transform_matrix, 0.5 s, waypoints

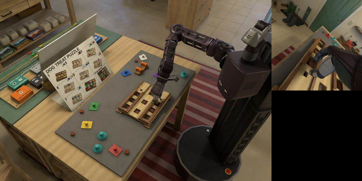R 440 -103 66, 0 0 -100, 71 70 0, 33, tips 12 17 104, 20 62 105, 5 62 106, -8 35 48, -18 35 43. Base. Camera 759 761 1120, -14 -67 -73, -98 21 0
matrix: -0.704 0.710 0.001 0.440 0.710 0.704 0.000 -0.103 -0.001 0.001 -1.000 0.066; gripper: 0.033; thumb: 0.012 0.017 0.104; index: 0.020 0.062 0.105; middle: 0.005 0.062 0.106; ring: -0.008 0.035 0.048; little: -0.018 0.035 0.043
base: 0.000 0.000 0.000

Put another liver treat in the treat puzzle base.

matrix: -0.704 0.710 0.000 0.340 0.710 0.704 -0.001 -0.268 0.000 -0.001 -1.000 0.075; gripper: 0.042; thumb: 0.012 0.012 0.104; index: 0.020 0.066 0.106; middle: 0.005 0.067 0.105; ring: -0.008 0.034 0.055; little: -0.017 0.033 0.049
